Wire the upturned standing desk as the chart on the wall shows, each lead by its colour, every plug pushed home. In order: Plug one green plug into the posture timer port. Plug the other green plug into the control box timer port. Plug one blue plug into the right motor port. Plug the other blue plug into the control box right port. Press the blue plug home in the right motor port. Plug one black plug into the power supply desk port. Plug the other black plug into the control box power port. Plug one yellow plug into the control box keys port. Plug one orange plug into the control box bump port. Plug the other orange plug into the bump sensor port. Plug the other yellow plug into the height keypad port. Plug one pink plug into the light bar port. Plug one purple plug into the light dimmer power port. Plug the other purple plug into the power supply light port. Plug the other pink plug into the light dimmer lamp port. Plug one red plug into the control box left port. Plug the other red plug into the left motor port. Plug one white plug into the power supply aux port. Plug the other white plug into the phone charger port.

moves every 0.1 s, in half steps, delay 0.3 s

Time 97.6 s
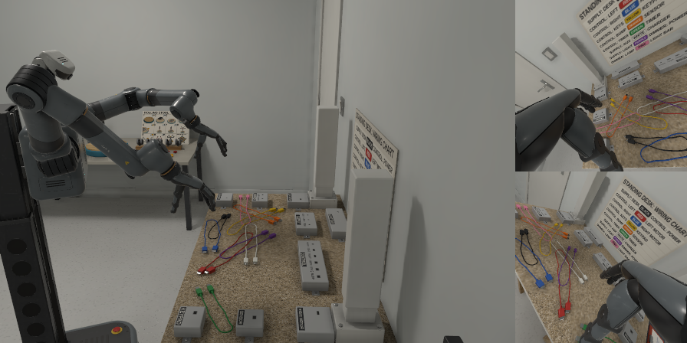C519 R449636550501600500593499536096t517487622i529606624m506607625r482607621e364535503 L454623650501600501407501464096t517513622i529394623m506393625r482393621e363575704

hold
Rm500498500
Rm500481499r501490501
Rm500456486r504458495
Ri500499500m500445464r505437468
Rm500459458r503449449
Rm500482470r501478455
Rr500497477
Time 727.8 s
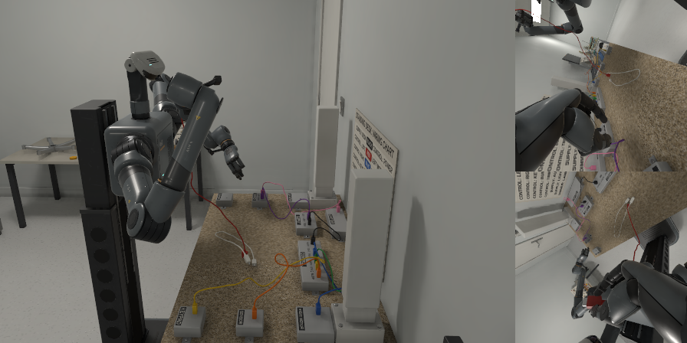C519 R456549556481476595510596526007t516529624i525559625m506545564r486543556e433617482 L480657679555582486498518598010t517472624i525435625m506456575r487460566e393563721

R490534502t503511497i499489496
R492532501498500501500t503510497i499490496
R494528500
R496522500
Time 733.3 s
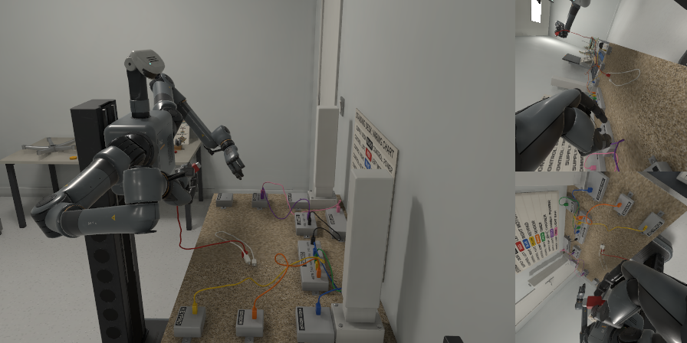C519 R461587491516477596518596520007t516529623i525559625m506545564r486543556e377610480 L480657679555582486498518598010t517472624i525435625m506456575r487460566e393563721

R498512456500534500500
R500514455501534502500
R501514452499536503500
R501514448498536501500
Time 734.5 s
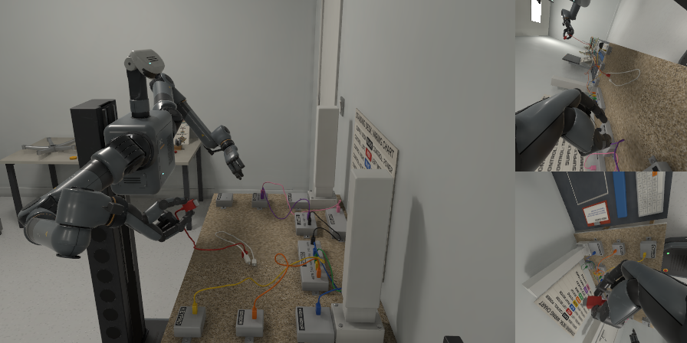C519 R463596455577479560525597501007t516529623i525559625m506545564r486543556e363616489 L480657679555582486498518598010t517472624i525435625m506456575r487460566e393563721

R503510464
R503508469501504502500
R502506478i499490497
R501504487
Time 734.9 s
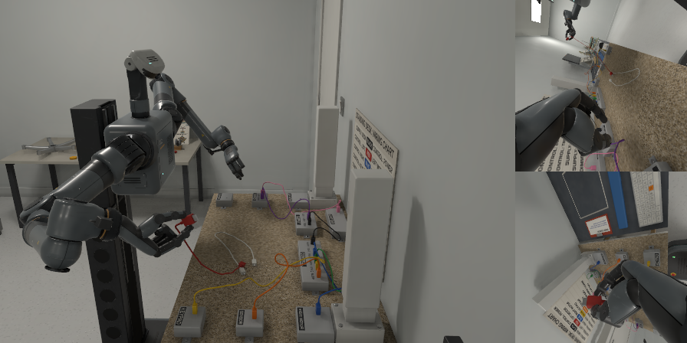C519 R463599444581479554525597499007t517529624i525559625m506545564r486543556e366615487 L480657679555582486498518598010t517472624i525435625m506456575r487460566e393563721

R502500493
hold
hold
hold
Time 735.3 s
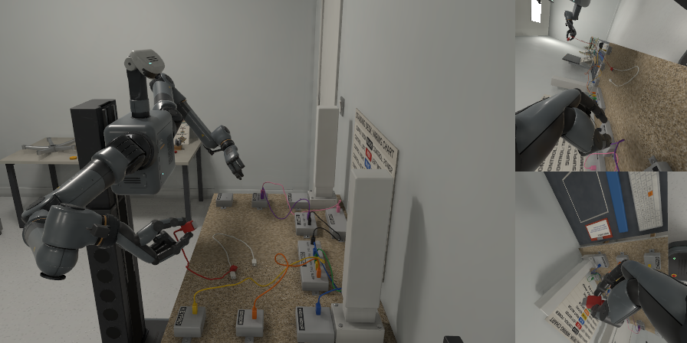C519 R464600440582480553524597499007t517529624i525559625m506545564r486543556e368614485 L480657679555582486498518598010t517472624i525435625m506456575r487460566e393563721

hold
hold
hold
hold
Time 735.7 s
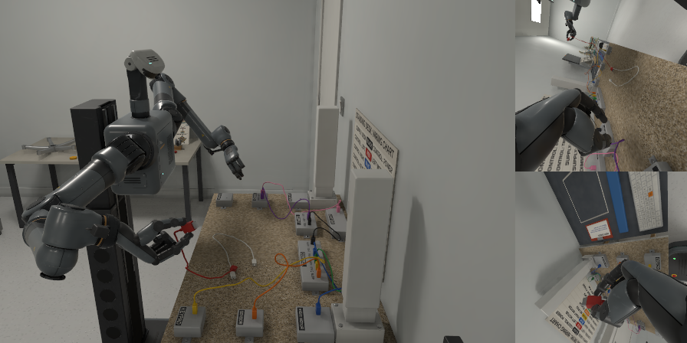C519 R464600440582480553524597499007t517529624i525560626m506545564r486543556e368614485 L480657679555582486498518598010t517472624i525435625m506456575r487460566e393563721

hold
hold
hold
hold
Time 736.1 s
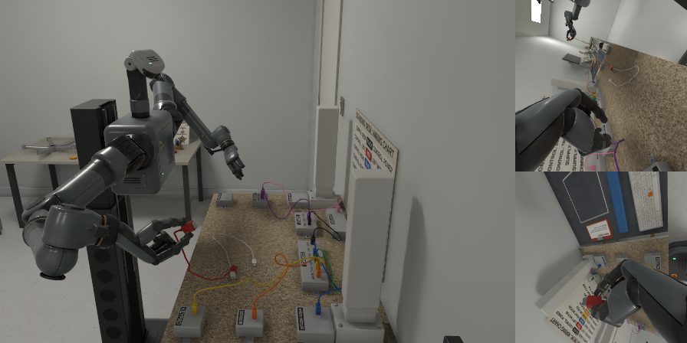C519 R464600440582480553524597499007t517529624i525560626m506545564r486543556e368614485 L480657679555582486498518598010t517472624i525435625m506456575r487460566e393563721

hold
hold
hold
hold
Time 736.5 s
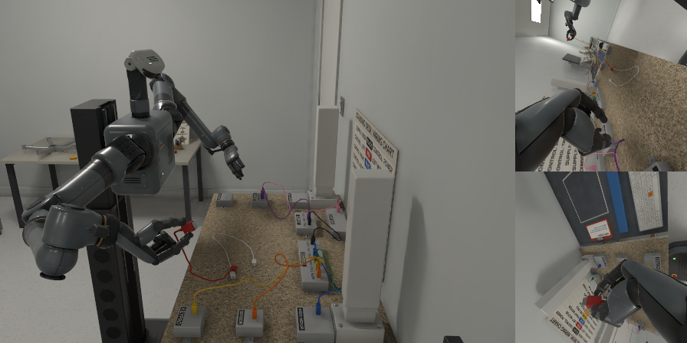C519 R464600440582480553524597499007t517529624i525560626m506545564r486543556e368614485 L480657679555582486498518598010t517472624i525435625m506456575r487460566e393563721

hold
hold
hold
Rt501509498i499489496
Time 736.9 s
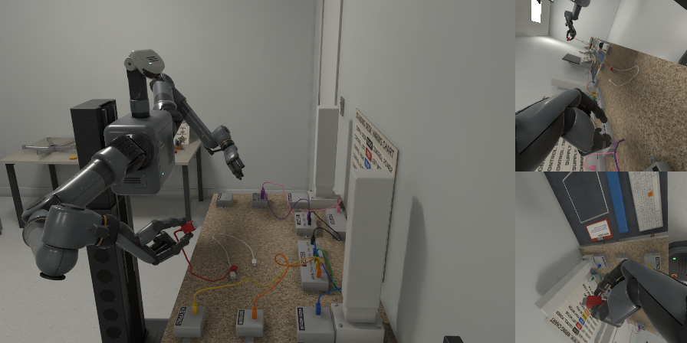C519 R464600440582480553524597499007t517529624i525560626m506545564r486543556e368614485 L480657679555582486498518598010t517472624i525435625m506456575r487460566e393563721

hold
hold
hold
hold
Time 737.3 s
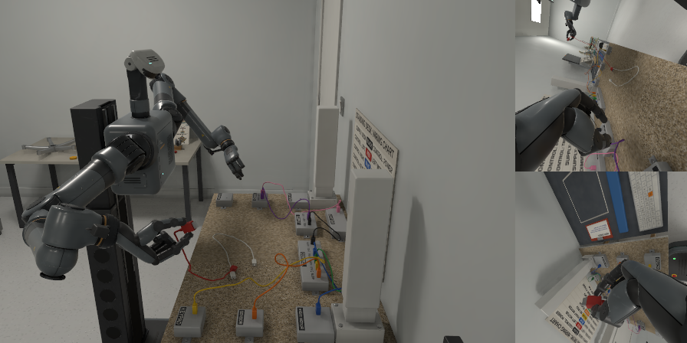C519 R464600440582480553524597499007t517529624i525559625m506545564r486543556e368614485 L480657679555582486498518598010t517472624i525435625m506456575r487460566e393563721

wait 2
Rt503510497i499490496
R501500504499498498500
R506500517500494500500
R514500531500490500500
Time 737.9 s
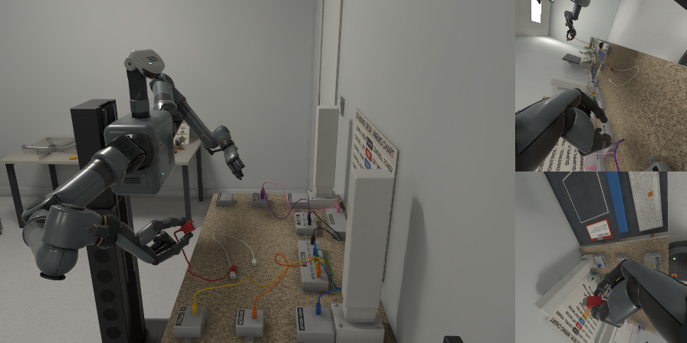C519 R464600440582480553524597499007t516529624i525559625m506545564r486543556e368614485 L480657679555582486498518598010t517472624i525435625m506456575r487460566e393563721

R521498550502484499500
R527498565502480499500
R534498577502476499500
R536500583502476499500e509504496
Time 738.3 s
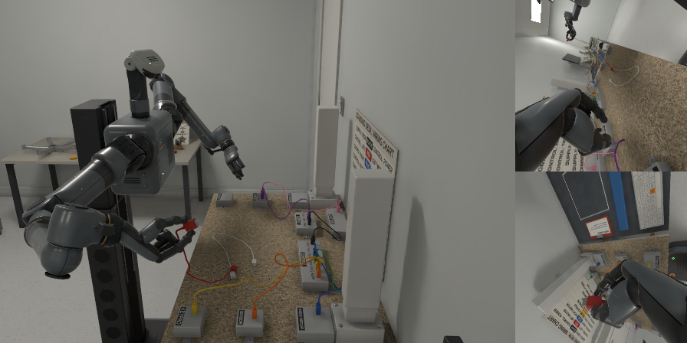C519 R465600443580480556525597500007t516529623i525559625m506545564r486543556e369614485 L480657679555582486498518598010t517472624i525435625m506456575r487460566e393563721

R535500585502476499500
R532500584502476499500t503511498i499489496
R533496586502478499500t503510498i499490497
R534496588500478500500
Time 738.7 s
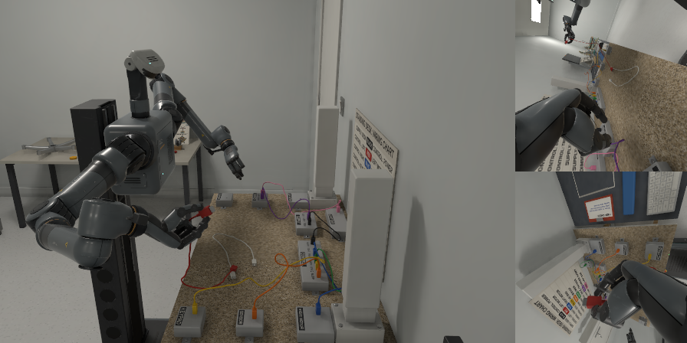C519 R472600460570478568525597505007t516529623i525559625m506545564r486543556e370616485 L480657679555582486498518598010t517472624i525435625m506456575r487460566e393563721

R534498588500478500500
R534498588502480499500t503512497i499488495e520498490
R532496588502482499500t502511498i499489496
R527492588502482499500t503513497i499487495
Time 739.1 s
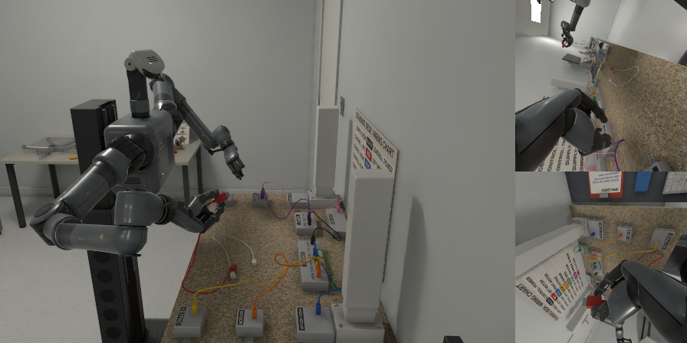C519 R479599479557478579524597510007t517529624i525559625m506545564r486543556e374617484 L480657679555582486498518598010t517472624i525435625m506456575r487460566e393563721

R526490589500482500500t503515496i499486494
R527490588500484500500t504517495i499484493
R527488588502484499500t504519494i499482492
R526486589502484499500t504521494i498481492e535484486
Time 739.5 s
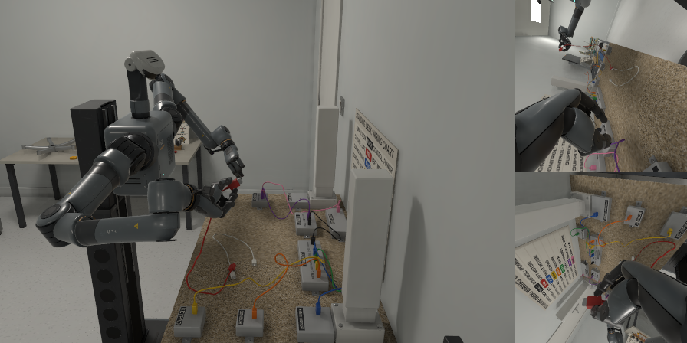C519 R486598498545476586523596515007t516529624i525559625m506545564r486543556e379617481 L480657679555582486498518598010t517472624i525435625m506456575r487460566e393563721

R526482589500486500500
R525480587500486500500
R524474585502486499500
R524468585503488501500
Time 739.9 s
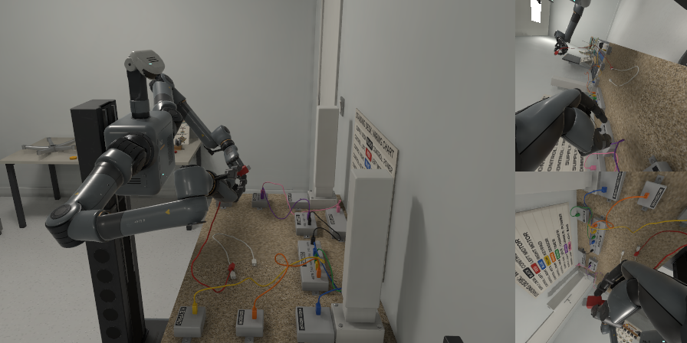C519 R492595518534476591521596518006t516529624i525559625m506545564r486543556e386615479 L480657679555582486498518598010t517472624i525435625m506456575r487460566e393563721

R523460581500490500500e553454486
R519452578500490500500
R518444575500490500500
R518438568500492500500
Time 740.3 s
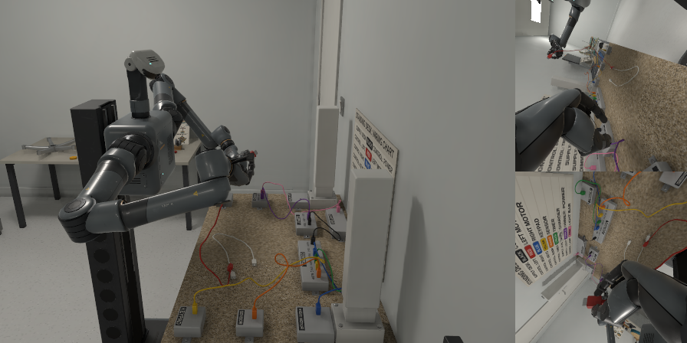C519 R496591535525475594519596521005t516530624i525559625m506545564r486543556e397610475 L480657679555582486498518598010t517472624i525435625m506456575r487460566e393563721

R516428558502492499500
R512420549502494499500
R509412535500496500500e529420508
R505408524500496500500
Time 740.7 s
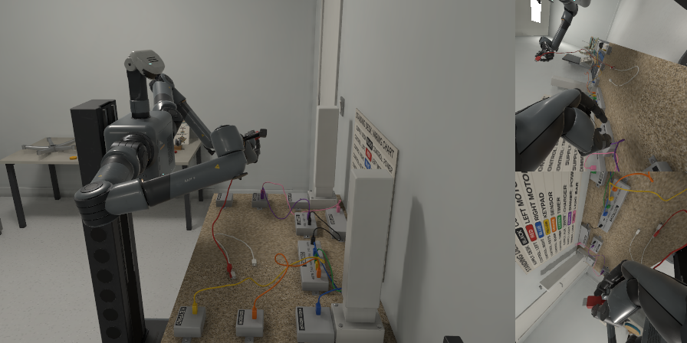C519 R501579553517475595517596522005t516530624i525559625m506545564r486543556e408597473 L480657679555582486498518598010t517472624i525435625m506456575r487460566e393563721

R502406512
R502406506
R502408499502500499500
R499414496
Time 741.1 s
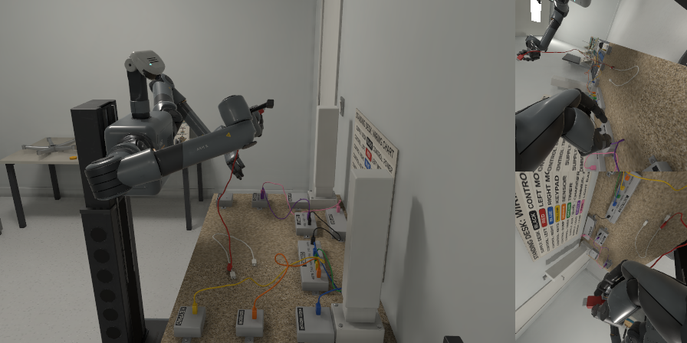C519 R503561562513475596516596523005t516530624i525559625m506545564r486543556e416581475 L480657679555582486498518598010t517472624i525435625m506456575r487460566e393564721

R498428494t506517495i499483493
R496442495t505511497i499488496
R496458495t505509498i499490497
R499470496
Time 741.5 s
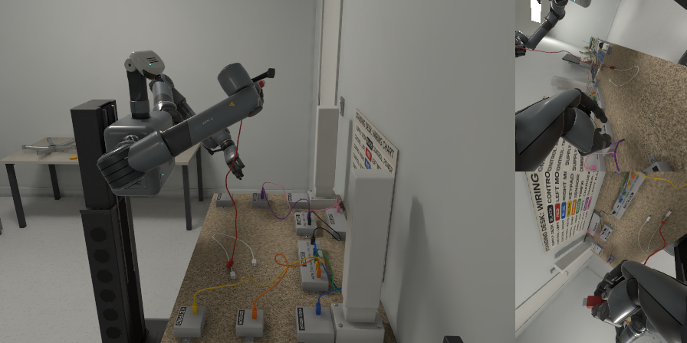C519 R503541562512475596516596523005t516530624i525559625m506545564r486543556e424577477 L480657679555582486498518598010t517472624i525435625m506456575r487460566e393564721

R500476500t503509498i499489496
R501478504
R504480509
R505480513
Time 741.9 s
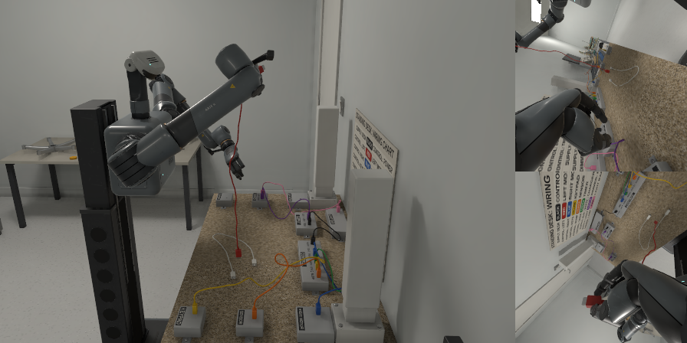C519 R503532561512475596516596523007t518529624i525560625m506545564r486543556e429576479 L480657679555582486498518598010t517472624i525435625m506456575r487460566e393564721

R505482519
R506482521
R507480525t501510497
R508480531
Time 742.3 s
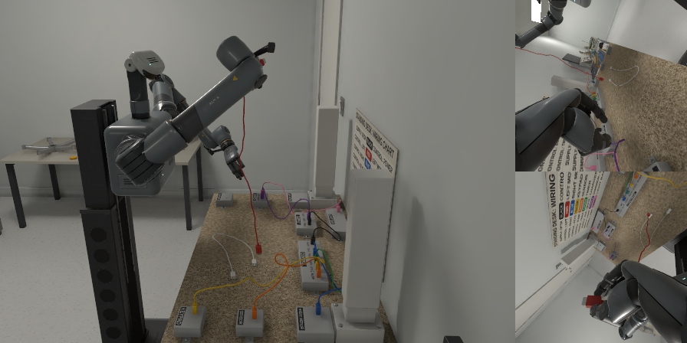C519 R503528562512475596516596523007t518529624i525559625m506545564r486543556e434575480 L480657679555582486498518598010t517472624i525435625m506456575r487460566e393564721

R509480535
R513480540
R515480544
R514480548
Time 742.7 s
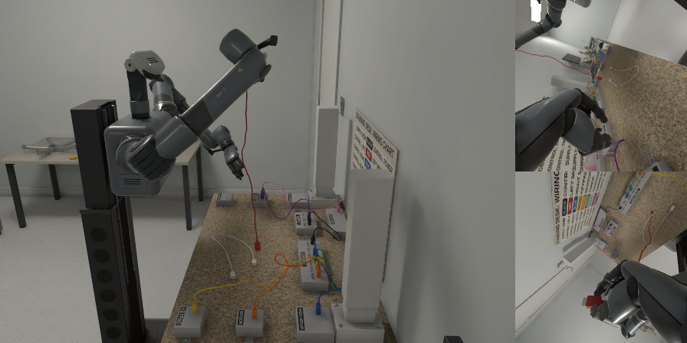C519 R505524567512475596516596523007t517529624i525559625m506545564r486543556e440573483 L480657679555582486498518598010t517472624i525435625m506456575r487460566e393564721

R514480553
R516482558e534478532
R517490562
R519496566t503511497
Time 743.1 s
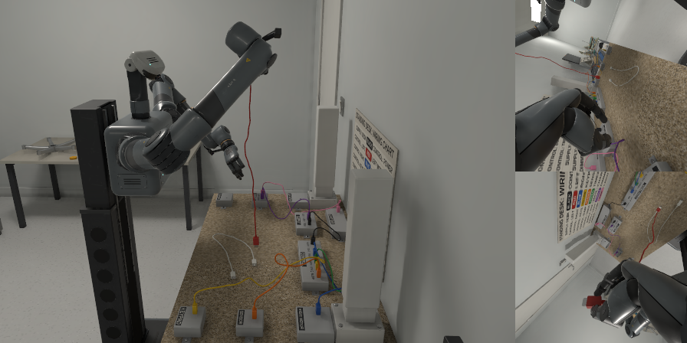C519 R508519577512475596516596523007t517529624i525559625m506545564r486543556e448571489 L480657679555582486498518598010t517472624i525435625m506456575r487460566e393564721

R521498567t503513497i499488496
R523496564t503511497i499489496
R520498563t503513497i499487495
R517500560t503515496i499485494
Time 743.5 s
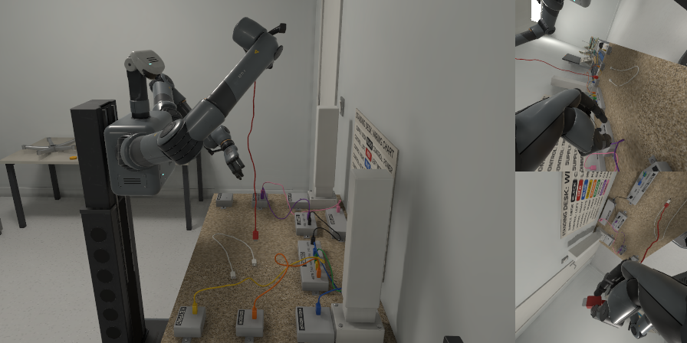C519 R512517591512475596516596523007t517529623i525559625m506545564r486543556e456567496 L480657679555582486498518598010t517472624i525435625m506456575r487460566e393563721

R516500554t503513497i499487495
R516500547t503511497i499489496
R512500542t503510498i499490497
R511502539
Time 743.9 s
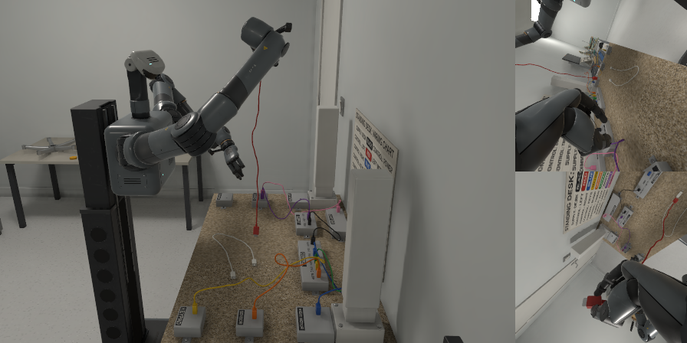C519 R517516604512475596516596523006t517529623i525559625m506545564r486543556e463564505 L480657679555582486498518598010t517472624i525435625m506456575r487460566e393563721

R509500535
R508500531
R507500525
R507500523
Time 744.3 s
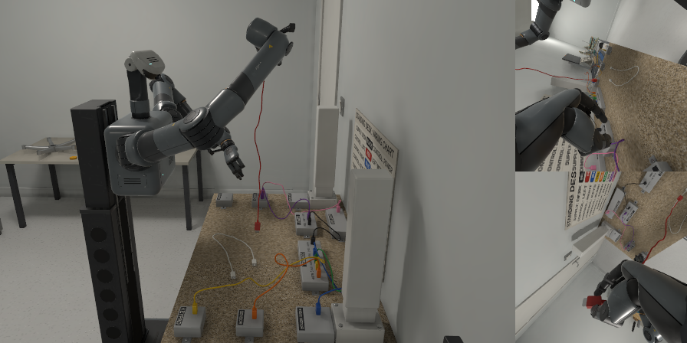C519 R520516614512475596516596523007t517529624i525559625m506545564r486543556e467562511 L480657679555582486498518598010t517472624i525435625m506456575r487460566e393563721

R505500518
R505500513
R503500507
R500500504
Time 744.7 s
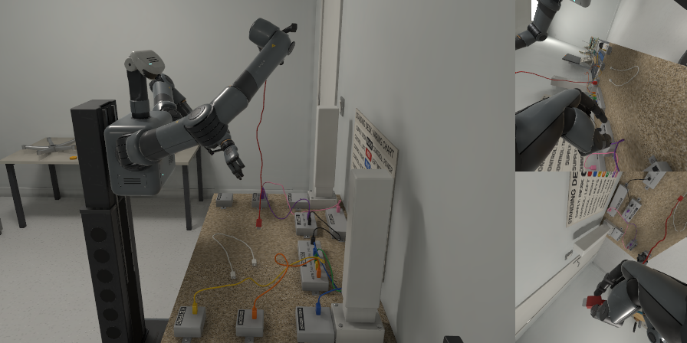C519 R522516620512475596516596523007t517529624i525559625m506545564r486543556e469561516 L480657679555582486498518598010t517472624i525435625m506456575r487460566e393563721

hold
hold
hold
hold
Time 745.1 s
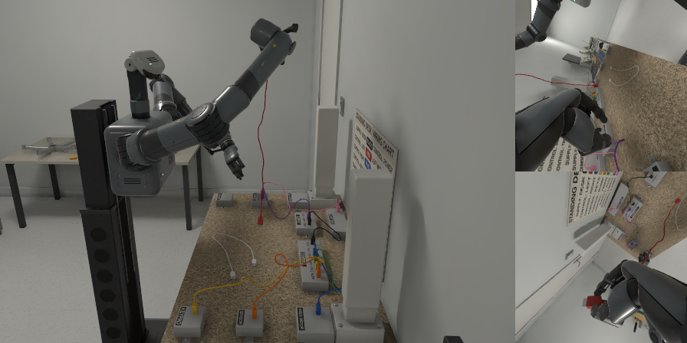C519 R522517622512475596516596523007t517529624i525559625m506545564r486543556e469561517 L480657679555582486498518598010t517472624i525435625m506456575r487460566e393563721

hold
hold
hold
hold
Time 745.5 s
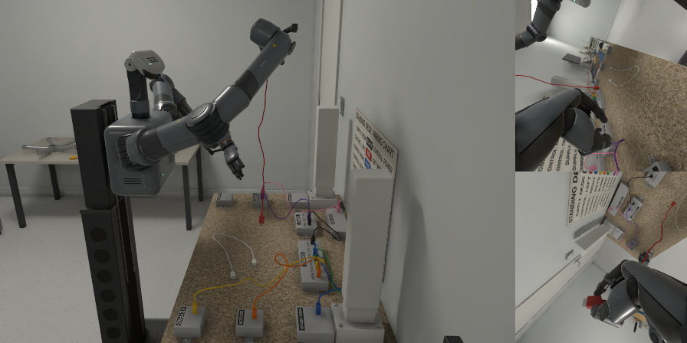C519 R522517622512475596516596523007t517529624i525560625m506545564r486543556e469561518 L480657679555582486498518598010t517472624i525435625m506456575r487460566e393563721

hold
hold
hold
hold
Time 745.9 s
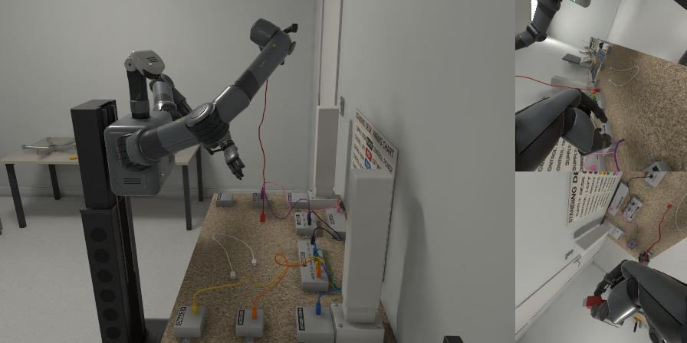C519 R522517622512475596516596523007t517529624i525560625m506545564r486543556e469561517 L480657679555582486498518598010t517472624i525435625m506456575r487460566e393563721

hold
hold
hold
hold
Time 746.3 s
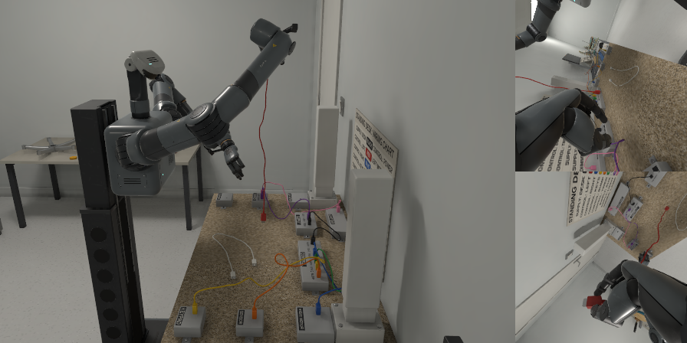C519 R522517622512475596516596523007t517529624i525560625m506545564r486543556e469561517 L480657679555582486498518598010t517472624i525435625m506456575r487460566e393563721

hold
hold
hold
hold
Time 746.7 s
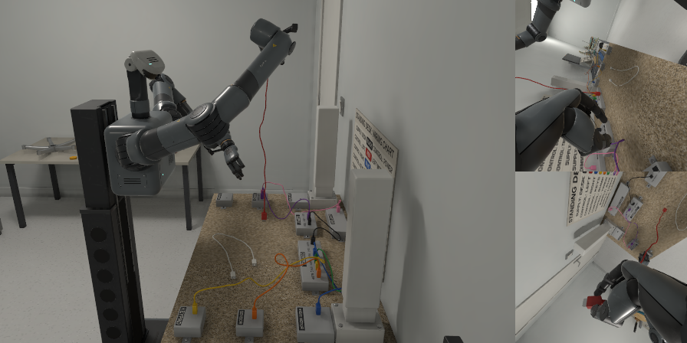C519 R522517622512475596516596523007t517529624i525560625m506545564r486543556e469561517 L480657679555582486498518598010t517472624i525435625m506456575r487460566e393563721

hold
hold
hold
hold
